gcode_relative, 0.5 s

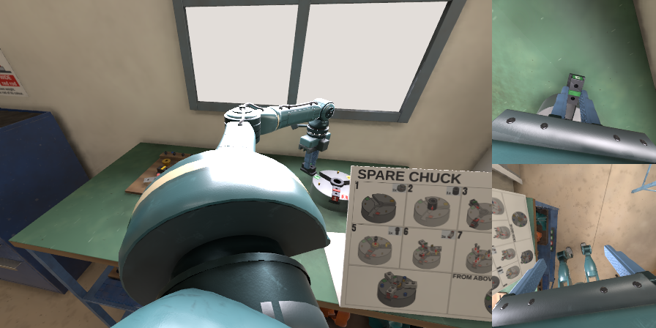R 476 -73 332, 0 0 -100, 0 -100 0, 110. L 395 651 75, 0 0 -100, 90 43 0, 22. Base. Head 80 34. Camera 46 88 488, 15 82 -56, 98 -18 0

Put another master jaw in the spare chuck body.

T2 G91 G1 X1.9 Y0.3 Z-3.7 A-0.1 B0.1 C0.1 S12.8
